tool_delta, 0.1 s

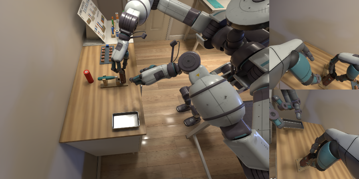R -86 540 527, 0 100 -1, -58 0 -81, 19, tips 22 38 153, 35 75 154, 8 78 154. L 7 478 418, -53 64 55, 72 0 70, 36, tips 22 -20 154, 21 -97 155, 8 -55 93. Base. Camera 1556, -1 82 57, 100 2 0

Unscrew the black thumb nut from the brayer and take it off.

R500500501500500520501t500500500i500502500m500501500 L500500500500500500501t500500500i500500500m500500499 B500500500
